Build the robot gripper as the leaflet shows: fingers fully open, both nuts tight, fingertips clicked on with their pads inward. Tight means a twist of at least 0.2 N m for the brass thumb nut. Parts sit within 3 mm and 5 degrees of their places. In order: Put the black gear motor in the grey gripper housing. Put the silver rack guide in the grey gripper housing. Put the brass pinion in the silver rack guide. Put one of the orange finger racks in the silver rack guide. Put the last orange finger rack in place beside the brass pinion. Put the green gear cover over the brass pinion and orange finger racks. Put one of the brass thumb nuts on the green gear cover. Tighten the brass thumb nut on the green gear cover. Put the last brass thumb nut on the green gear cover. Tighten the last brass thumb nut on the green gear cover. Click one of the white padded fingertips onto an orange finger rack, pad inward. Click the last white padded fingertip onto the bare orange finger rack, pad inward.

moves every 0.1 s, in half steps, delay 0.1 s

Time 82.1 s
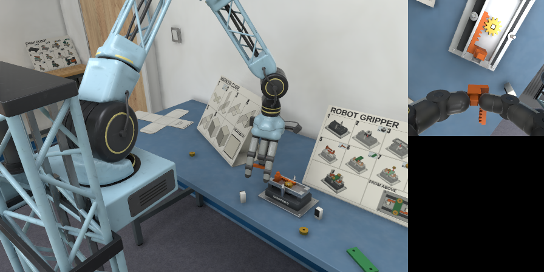C526 R545646493493600503455500411010t500480658i530595676m500514660r470595676e482483491

R578498428500534500500
R567512437500530500500
R554528450502524502500
R539538465502518502500
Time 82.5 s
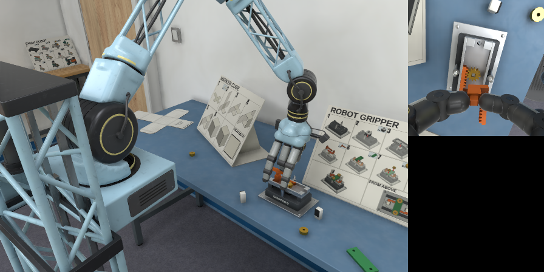C526 R561646478493600505434499424010t500480658i530595676m500514660r470595676e493488487

R526538476502512500500
R515530485502506500500
R507520492502504500500
R502512496
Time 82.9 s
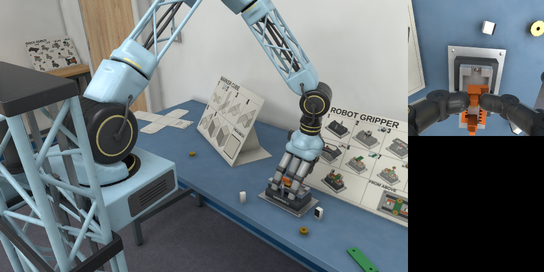C526 R567653473492599507428499431010t500480658i530595676m500514660r470595676e503494486

R500504500
hold
hold
R502504500500500502500
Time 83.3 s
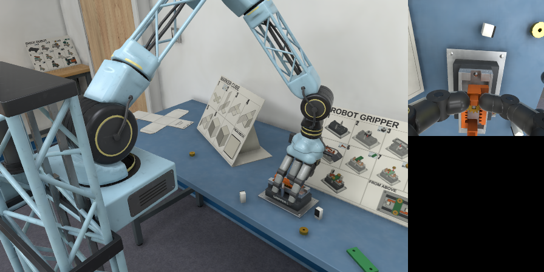C526 R568655472492599508427500432010t500480658i530595676m500514660r470595676e504495486

R504508500498500504500
R504510500
R502508500
R498504496
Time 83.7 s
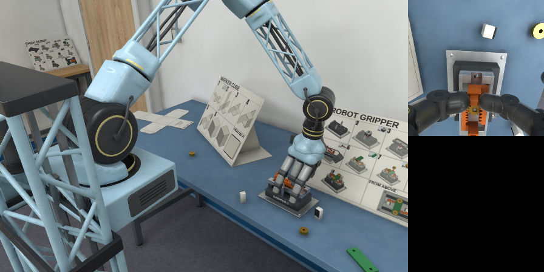C526 R569656472491599507427498432010t500480658i530595676m500514660r470595676e505497487

R498502496498500498500
R498502498494500494500
R498502502493500491500
R498502504491500491500
